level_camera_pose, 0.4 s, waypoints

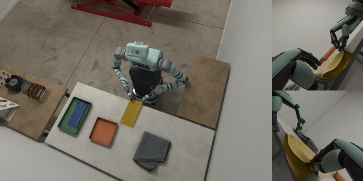R -202 1564 494, 23 72 -65, 24 -69 -68, 0, tips 12 32 106, 18 41 105, 2 39 105. L -79 1561 482, -58 71 -40, 58 70 40, 39, tips 12 -14 104, 18 -65 105, 4 -66 105. Base. Camera 1580, -9 93 36, 99 10 0
R449891374523572435524431432000t500500500i500500500m500500500 L480890370442571460558570540039t500500500i500500500m500500500 B500500500

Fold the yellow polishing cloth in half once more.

R451891376523572435524431432000t502522491i498489495m502494497
